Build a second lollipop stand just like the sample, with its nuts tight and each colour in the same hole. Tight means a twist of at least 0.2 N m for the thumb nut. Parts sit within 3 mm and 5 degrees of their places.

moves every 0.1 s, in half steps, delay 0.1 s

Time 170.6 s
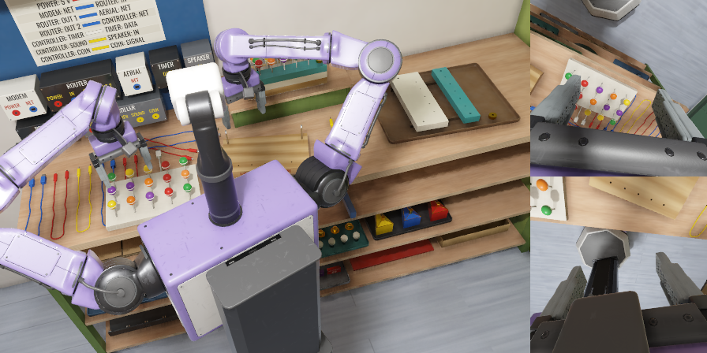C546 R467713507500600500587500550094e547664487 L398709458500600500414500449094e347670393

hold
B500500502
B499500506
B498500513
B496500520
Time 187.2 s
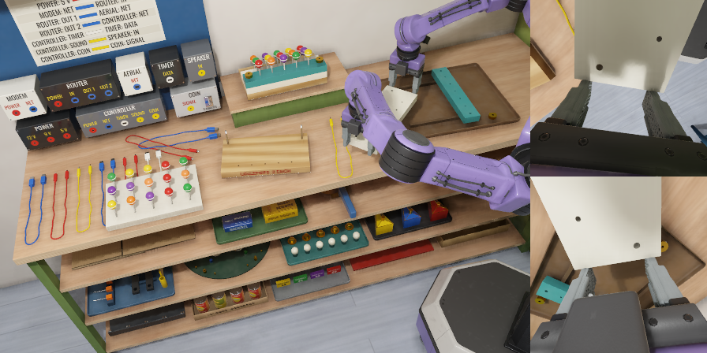C546 R587757579501600502419500558067e668689596 L543757515499600499582500443067e555686435

L510494511504500498500
hold
hold
hold
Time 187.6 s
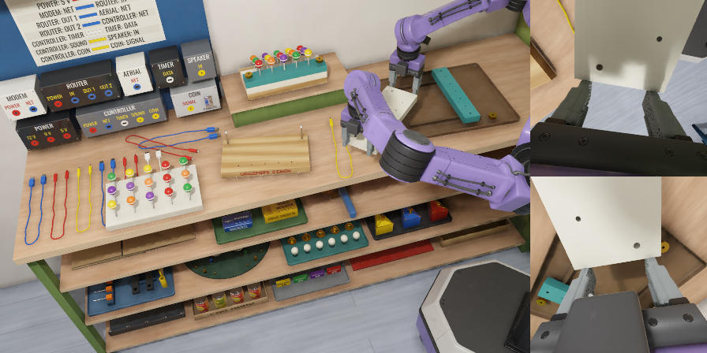C546 R587757579501600502419500558067e668689596 L543757515499600499582500443067e555686435

hold
B500500502
B500500508
B500500517
B500500526
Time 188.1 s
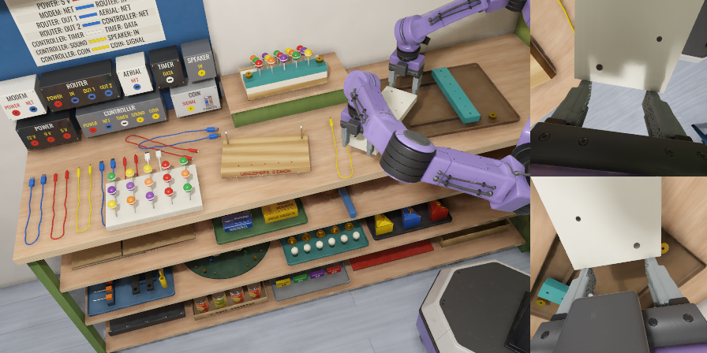C546 R586757578501600502418500557067e665689596 L543757514499600499583500444067e556686432

R491494480 L507496507 B500500534
B500500542
B500500549
B500500556
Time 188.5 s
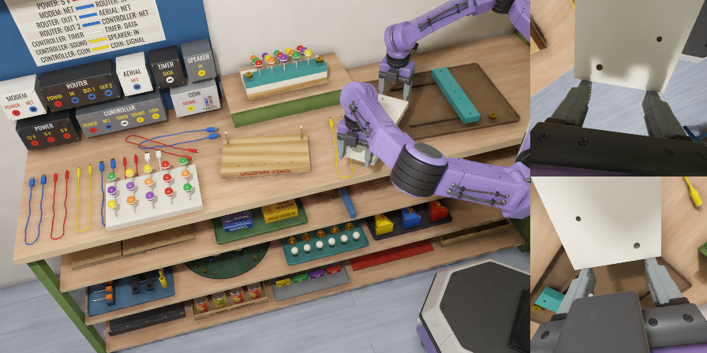C546 R573757566501600502411500546067e650689594 L538757496500600499589500455067e561686418

R494496482 B500500562
L508494510 B500500568
L508494510 B500500572
R497494482 B500500576
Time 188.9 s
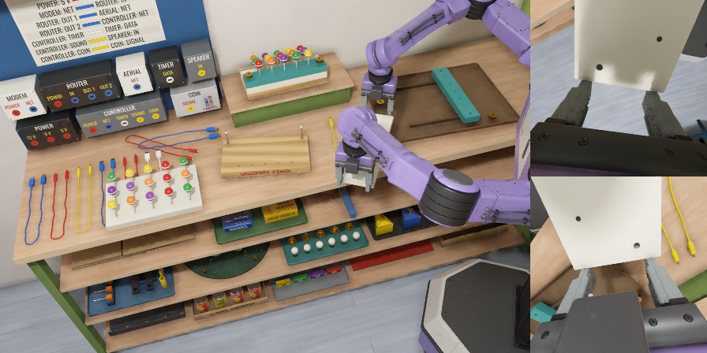C546 R555757544501600502404500527067e625689587 L536757469500600499597500474067e574686397

B500500579
R500494481 B500500581
B499500582
B499500582
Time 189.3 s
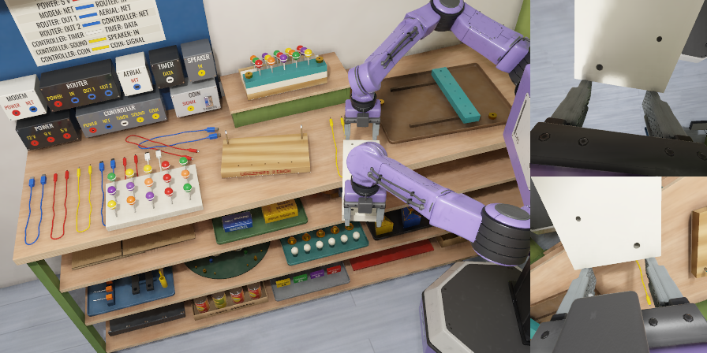C546 R541757513500600502400500503067e599689572 L541757436500600499600500498067e595686375

B500500582
B500500580
B500500577
B500500573
